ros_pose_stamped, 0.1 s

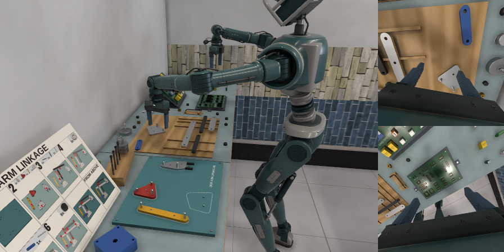R 537 -265 241, 0 0 -100, 0 -100 0, 110. L 555 350 79, -1 0 -100, 100 4 -1, 81. Base. Camera -199 1373 652, 45 -79 -42, -87 -49 -1
right_pose: {position: {x: 0.5375, y: -0.2654, z: 0.2407}, orientation: {x: 1.000, y: 0.000, z: 0.000, w: 0.000}}
right_gripper: {position: 0.1100}
left_pose: {position: {x: 0.5553, y: 0.3498, z: 0.0793}, orientation: {x: -0.692, y: -0.722, z: 0.002, w: 0.003}}
left_gripper: {position: 0.0807}
base: {forward: 0.0000, left: 0.0000, turn_left: 0.000}

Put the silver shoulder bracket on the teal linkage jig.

right_pose: {position: {x: 0.5373, y: -0.2655, z: 0.2405}, orientation: {x: 1.000, y: 0.000, z: 0.000, w: 0.000}}
left_pose: {position: {x: 0.5830, y: 0.3060, z: 0.0753}, orientation: {x: -0.781, y: -0.625, z: 0.000, w: -0.001}}
